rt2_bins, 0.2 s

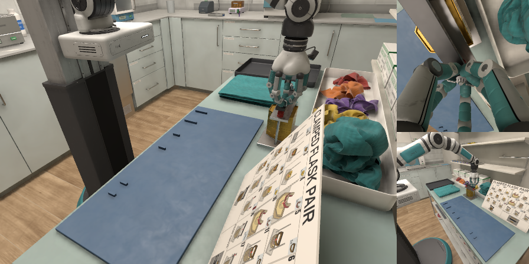R 747 -60 179, -1 0 -100, 0 -100 0, 16, tips 0 -16 146, 9 -8 144, 12 3 143, -7 17 147, -20 -1 147. Base. Camera 739 -759 496, -31 78 -54, 94 35 -4

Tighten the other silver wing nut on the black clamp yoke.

0 128 128 134 128 127 129 219 128 123 129 135 127 129 131 136 130 123 132 128 123 126 128 128 128 128
